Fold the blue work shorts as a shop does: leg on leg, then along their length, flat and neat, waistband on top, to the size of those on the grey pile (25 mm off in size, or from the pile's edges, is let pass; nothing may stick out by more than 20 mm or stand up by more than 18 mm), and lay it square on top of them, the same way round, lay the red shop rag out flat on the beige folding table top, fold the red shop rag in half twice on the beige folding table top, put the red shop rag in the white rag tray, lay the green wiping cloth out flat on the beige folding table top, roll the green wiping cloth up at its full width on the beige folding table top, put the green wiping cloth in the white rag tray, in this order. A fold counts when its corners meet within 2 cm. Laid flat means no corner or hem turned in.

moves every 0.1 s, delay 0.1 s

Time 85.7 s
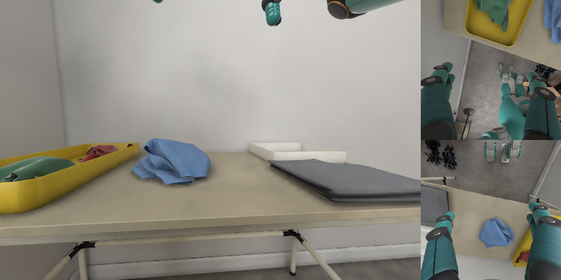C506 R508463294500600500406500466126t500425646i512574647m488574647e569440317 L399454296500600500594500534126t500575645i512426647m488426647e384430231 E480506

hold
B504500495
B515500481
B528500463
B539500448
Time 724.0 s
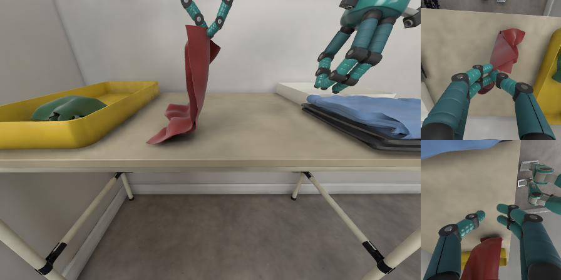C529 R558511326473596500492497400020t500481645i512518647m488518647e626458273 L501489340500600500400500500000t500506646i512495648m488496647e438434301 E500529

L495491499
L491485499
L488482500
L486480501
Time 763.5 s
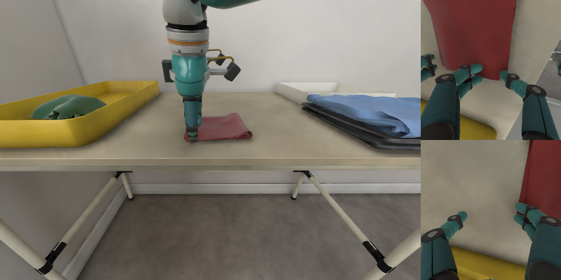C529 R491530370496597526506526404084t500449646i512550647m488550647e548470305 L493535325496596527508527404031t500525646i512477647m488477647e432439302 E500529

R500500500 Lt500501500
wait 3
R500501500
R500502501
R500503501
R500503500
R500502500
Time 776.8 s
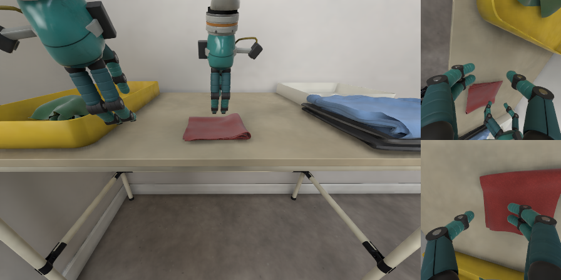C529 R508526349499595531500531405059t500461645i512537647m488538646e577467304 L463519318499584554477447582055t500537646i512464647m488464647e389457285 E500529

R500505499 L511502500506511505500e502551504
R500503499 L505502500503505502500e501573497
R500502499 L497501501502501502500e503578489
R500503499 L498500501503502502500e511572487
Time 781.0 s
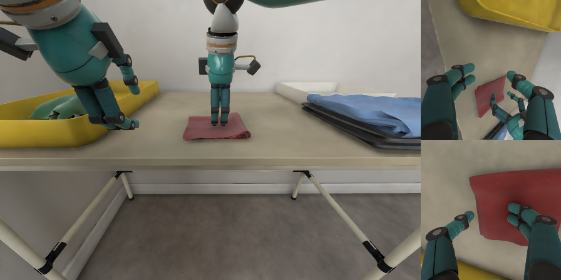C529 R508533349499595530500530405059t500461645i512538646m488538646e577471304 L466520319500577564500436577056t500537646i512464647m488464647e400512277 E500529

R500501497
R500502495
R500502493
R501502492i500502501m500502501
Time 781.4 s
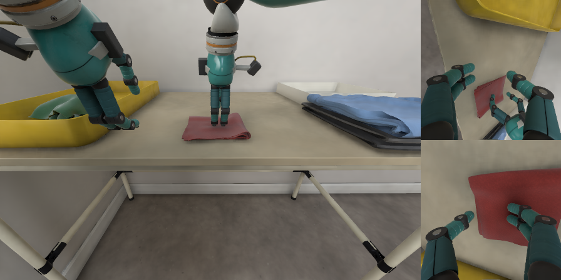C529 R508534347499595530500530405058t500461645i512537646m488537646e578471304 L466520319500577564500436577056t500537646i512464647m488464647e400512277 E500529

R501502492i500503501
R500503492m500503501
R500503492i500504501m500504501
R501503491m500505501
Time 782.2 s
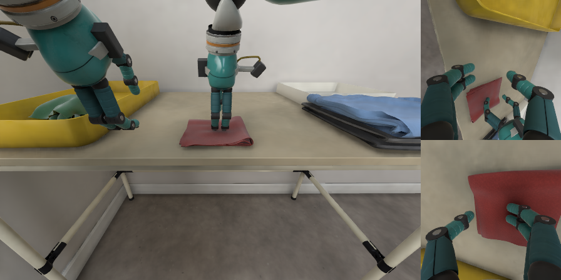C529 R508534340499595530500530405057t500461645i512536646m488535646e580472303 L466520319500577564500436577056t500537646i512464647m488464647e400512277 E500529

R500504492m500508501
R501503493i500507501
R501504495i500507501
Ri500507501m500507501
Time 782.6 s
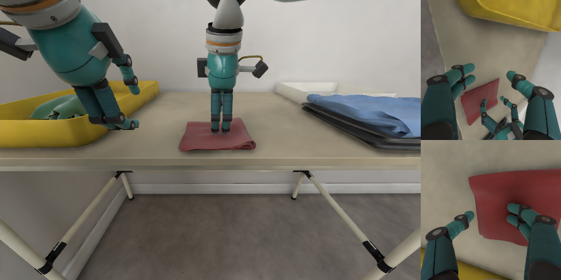C529 R508534337499595530500530405059t500461645i512537646m488537646e581472303 L466520319500577564500436577056t500537646i512464647m488464647e400512277 E500529

hold
Ri500507501m500507501
hold
R500504498i500507501m500508501
R500503497
R501503495i500507501
R501503494
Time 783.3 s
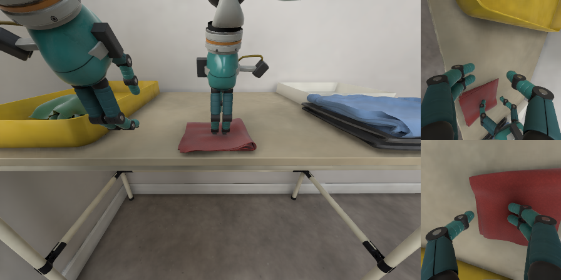C529 R508533336499595530500530405060t500461645i512539647m488539647e581472303 L465520319500577564500436577056t500537646i512464647m488464647e400512277 E500529

R501503493m500506500
R501504492
R501504491i500505500m500505500
R501504491m500504500
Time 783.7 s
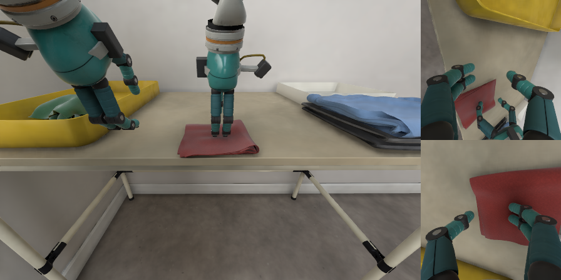C529 R508533333499595530500530405061t500461645i512539647m488540647e581472303 L466520319500577564500436577056t500537646i512464647m488464647e400512277 E500529

R501504491
R501504491i500504500m500503500
R501504491
R500504491
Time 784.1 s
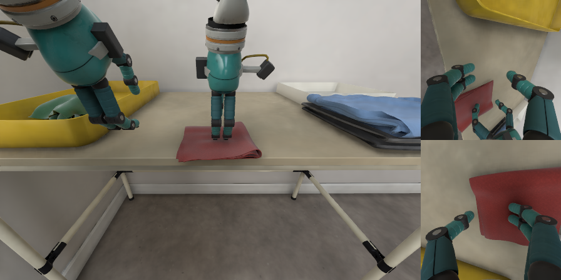C529 R508533329499595530500530405061t500461645i512539647m488539646e582472303 L466520319500577564500436577056t500537646i512464647m488464647e400512277 E500529

R500504491
R501504490m500503501
R501504491
R501504492
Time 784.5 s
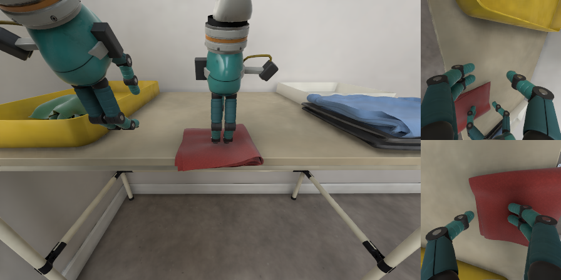C529 R508534326499595530500530405060t500461645i512538646m488538646e582472303 L466520319500577564500436577056t500537646i512464647m488464647e400512277 E500529

R500504492
R500504493i500505501
R500503495
R501503497
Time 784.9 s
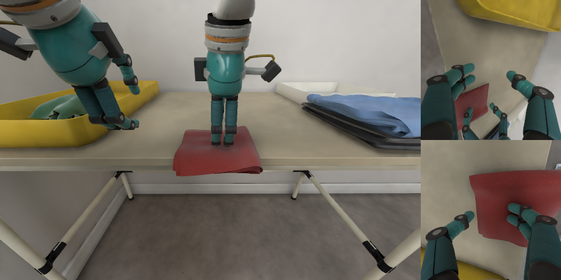C529 R508534323499595530500530405059t500461645i512538646m488537647e582472303 L466520319500577564500436577056t500537646i512464647m488464647e400512277 E500529

Rm500505501
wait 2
R500499500
R500498500
R500495500502500500500m500504500
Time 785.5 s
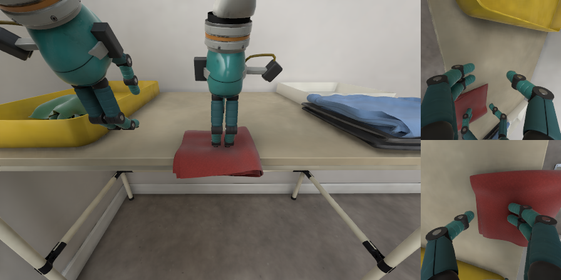C529 R508533322499595530500530405061t500461645i512539647m488539647e582472303 L466520319500577564500436577056t500537646i512464647m488464647e400512277 E500529

R500491500503500500500i500501500
R501488499504500500500i500498499m500499499
R502488498506500500500i500496499m500497499
R502489499507500500500m500496499
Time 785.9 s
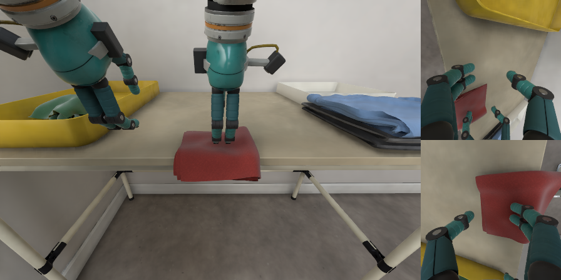C529 R508530322499594534500534406063t500461645i512542647m488542647e583470303 L465520319500577564500436577056t500537646i512464647m488464647e400512277 E500529

R502490499507500500500
R502492498505501500500
R502494499503501499500
R501497499502500499500
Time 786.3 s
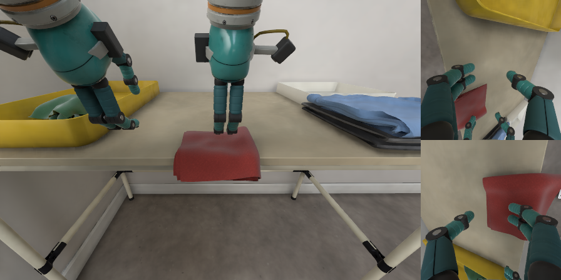C529 R509525322499590543500543410060t500461645i512539646m488538646e583468303 L466520319500577564500436577056t500537646i512464647m488464647e400512277 E500529

hold
hold
hold
B496500500
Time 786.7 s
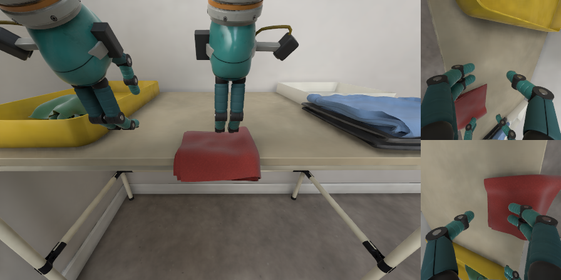C529 R509524321500590544500544410060t500461645i512539646m488538646e583468303 L466520319500577564500436577056t500537646i512464647m488464647e400512277 E500529

B484500501
B468500502
B456500503
B450500503
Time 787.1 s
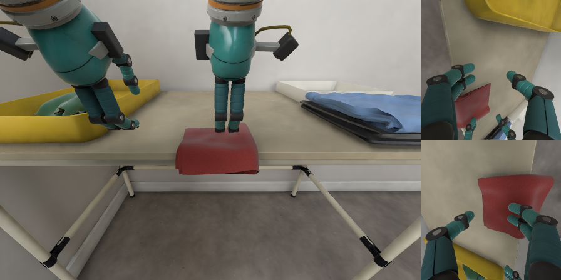C529 R508523314500590544500544410060t500461645i512539646m488538646e581465295 L464518311500577564499436577056t500537646i512464647m488464647e399509269 E500529

B452500503
B460500502
R500501502 B474500501
hold
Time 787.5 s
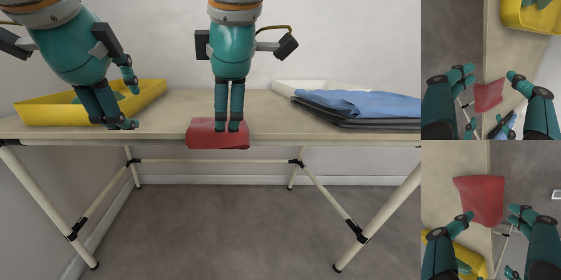C529 R507523319500590545500545410060t500461645i512539646m488538646e581466301 L464519317500577564500436577056t500537646i512464647m488464647e398511276 E500529

hold
R500502504500500500500t500499500m500501500 B500500500
R502502500503500500500t500491500i500508500m500509500 L503503501501500500500t500509500i500491500m500491500
R504502495506500500500 L507504497t500511500i500489500m500489500e501497503
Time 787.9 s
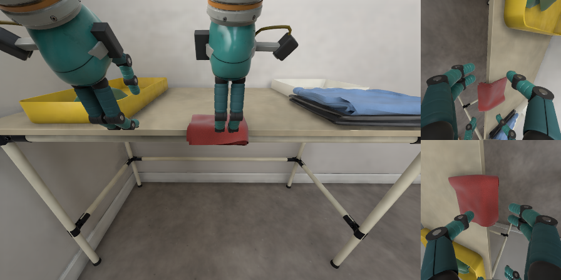C529 R504521325499590544502544410060t500461645i512539646m488538646e578464307 L461517321499577564498436577056t500537646i512464647m488464647e396508277 E500529

R506505497508500500500 L511509500502500500500e501494506
R507508499510501500500m500503500 L513513504503501500500
R507508498512501500500 L515513503503501500500
R507508496513500500500t500499500 L516513501504500500500
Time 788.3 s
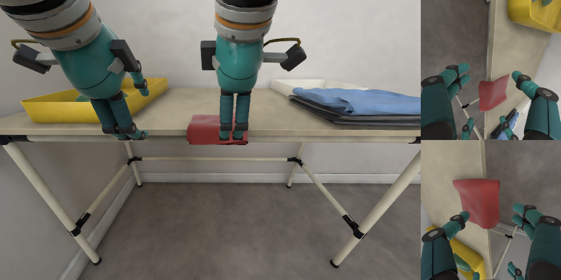C528 R510524321501584555499555416076t500453645i512546646m488547646e582468303 L468522320500575567500433575076t500547646i512454647m488454647e399509280 E500529

R507509497514500500500 L516513501505500500500
R506510498514500500500 L515514501506501500500
R505511498514500500500 L515514500510501500500
R505511498515500500500 L515513499513500499500e510517490
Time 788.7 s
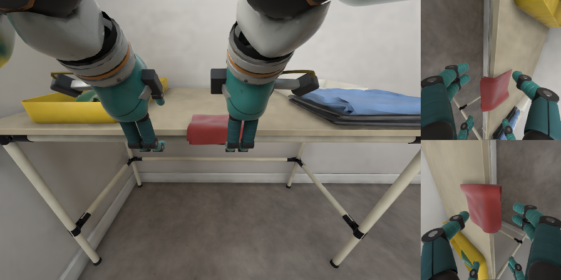C528 R513528321501570571499571430077t500452645i512546646m488547646e581473302 L475528321501570572501428569077t500548646i512454647m488454647e404513280 E500529

R506512498515500500500 L515513498515500499500
R506512498515500500500 L515513498515500500500
R505511498515501500500 L515512499515500500500
R503509498514500500500 L513510500514500500500
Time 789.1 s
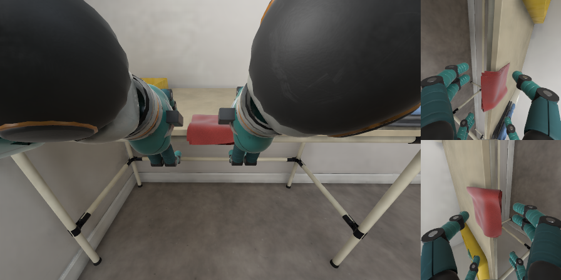C528 R515533320501553585499585448077t500452645i512546646m488547646e578480302 L482533320501553585500415553077t500548646i512453647m488454647e408520276 E500529

R502506499511500500500 L510507500511500500500
R500504499508500500500 L507504500509500500500
R495505497506498501500e512536485 L505503500507501500500
R499504499507499500500e533565464 L505502500507501500500
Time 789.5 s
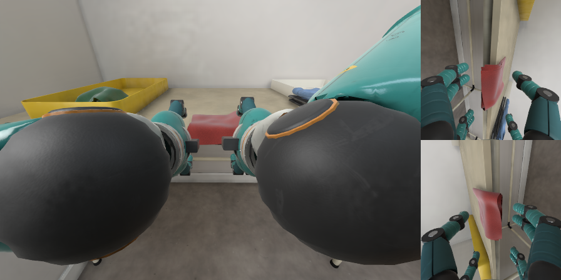C528 R516535320501537593499593463077t500452645i512546646m488547646e574486301 L487536320501536593500407536077t500548646i512453647m488454647e412523274 E500529

R508503502511502499500e529557463 L507503500510500500500
R507504502514501499500e513534475 L509504501513500500500
R502505502515500499500e505523483 L508504501514500499500
R501505502515500500500e503520485 L508504501514500499500
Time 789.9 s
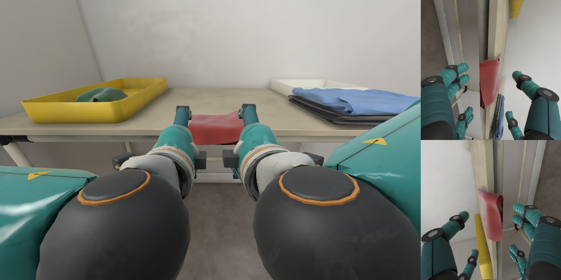C528 R517537320501523597499597477078t500452645i512546646m488547646e584508288 L489537321501522598500402522077t500548646i512453647m488454647e414525273 E500529

R502504503515500500500e502518485 L507503502514500500500
R501504503515500500500e502517485 L506502503515500500500
R500503504513500500500e501513488 L504502504513500500500
R500502506510499500500 L502502506510500500500
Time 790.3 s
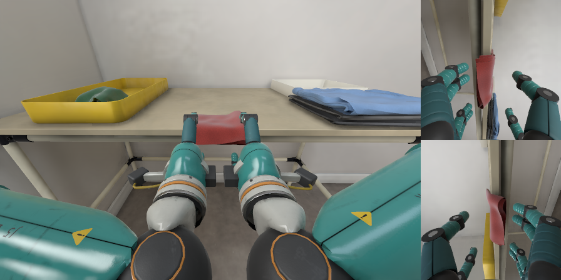C528 R517538321502500600500600500078t500452645i512546646m488547646e585516282 L493538322501500600500400500077t500548646i512453647m488454647e418527272 E500529

R500501511506500500500e503505494 L500500511506500500500
R500501517502500500500e506506492 L500500516
R501500517e506504493 L500501517
R501500513 L499501514
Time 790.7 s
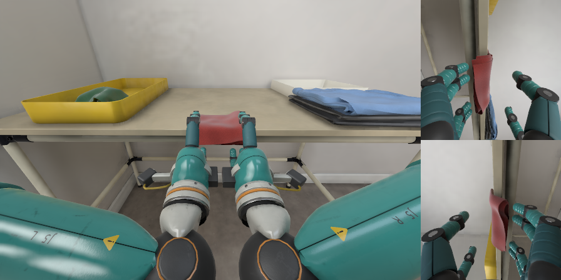C528 R517538326501490599500600510078t500452645i512546646m488547646e586520278 L493538326501489599500401489077t500548646i512453647m488454647e420527274 E500529

R501500508 L499500508
Re502501498
L500500501
hold
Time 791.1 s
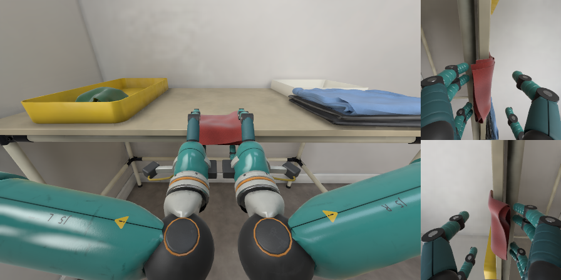C528 R518538330501490600500600510078t500452645i512546646m488547646e587520277 L493538330501490599500401490077t500548646i512453647m488454647e420526275 E500529

Rt500503500i500497500m500497500 L500500500t500498500i500502500m500502500
Rt500511500i500489500m500489500 Lt500489500i500511500m500510500
Rt500512500i500488500m500487500e502504496 Lt500488500i500512500m500512500
Rt500512500i500488500m500488500 L501499500t500490500i500512500m500512500
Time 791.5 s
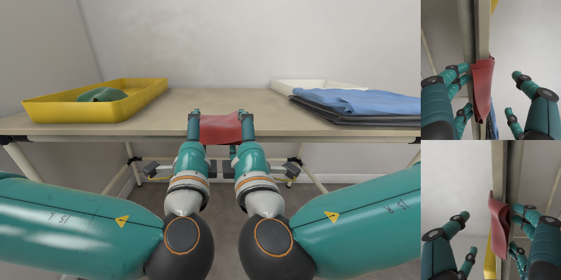C528 R518538330501490600500600510072t500455645i512544646m488544646e587520277 L493538330501490599500401490072t500545646i512456647m488456647e420526275 E500529

Rt500511500i500488500m500488500 Lt500488500i500512500m500512500
Rt500511500i500488500m500488500 Lt500488500i500512500m500512500
Rt500512500i500488500m500488500 Lt500487500i500512500m500512500
Rt500503500i500498500m500498500 Lt500496499i500504499m500504499
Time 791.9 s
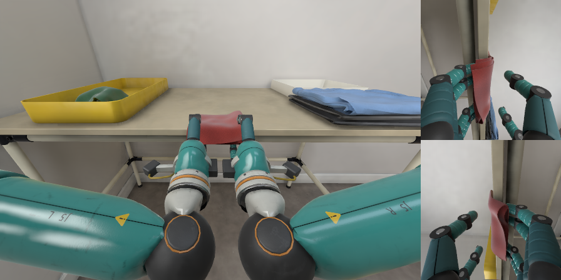C528 R518538330501490600500600510043t500469645i512529646m488529646e587521276 L493538330501490599500401490043t500530646i512471647m488470647e420526275 E500529

Rt500501500i500499500m500499500 Lt500497500i500502500m500502500
Rt500502500i500499500m500499500 Lt500496499i500503499m500503499
Rt500508498i500494499m500494499 Lt500490497i500507498m500507498
Rt500504500i500496500m500496500 Lt500498500i500501500m500501500
